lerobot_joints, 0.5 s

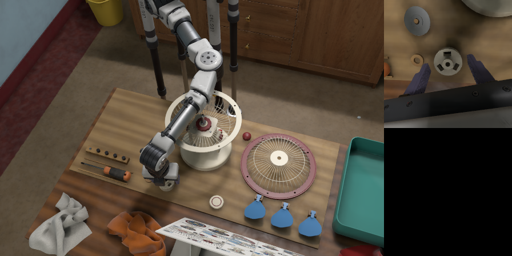R joints -54 87 94 67 -94 -94 152, 798 213 46, -17 -4 -98, -25 97 0, 72. Torso joints 686. Base. Camera 1325 622 1297, -50 -26 -83, -35 93 -8
{"j1.pos": -54.3, "j2.pos": 87.1, "j3.pos": 93.9, "j4.pos": 67.5, "j5.pos": -93.5, "j6.pos": -94.2, "j7.pos": 152.1, "grip.pos": 65, "t1.pos": 685.8, "forward.pos": 0.0, "left.pos": 0.0, "turn_left.pos": 0.0}

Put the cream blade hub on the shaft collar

{"j1.pos": -54.5, "j2.pos": 86.7, "j3.pos": 95.7, "j4.pos": 67.8, "j5.pos": -93.9, "j6.pos": -92.4, "j7.pos": 152.0, "grip.pos": 29, "t1.pos": 685.6, "forward.pos": 0.0, "left.pos": 0.1, "turn_left.pos": 0.0}
